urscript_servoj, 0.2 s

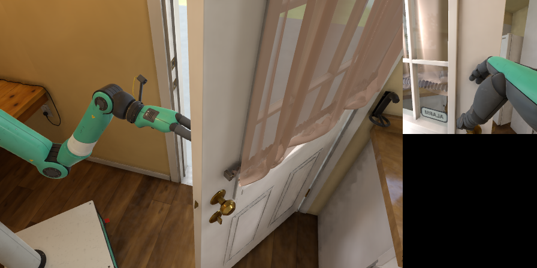R joints 26 24 120 -27 -72 48, 667 -374 1235, 64 -33 -69, 12 -85 51, 101, tips 21 -2 153, 30 118 155, 5 121 154. Camera 420 -848 1807, 34 60 -72, 87 -49 1
servoj([0.4587, 0.4125, 2.0956, -0.4756, -1.2513, 0.8397])
rq_move(39)
set_thumb([0.021, -0.002, 0.153])
set_index([0.030, 0.118, 0.155])
set_middle([0.005, 0.121, 0.154])

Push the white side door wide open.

servoj([0.5507, 0.4625, 2.0006, -0.4070, -1.1803, 0.8146])
set_middle([0.006, 0.121, 0.154])
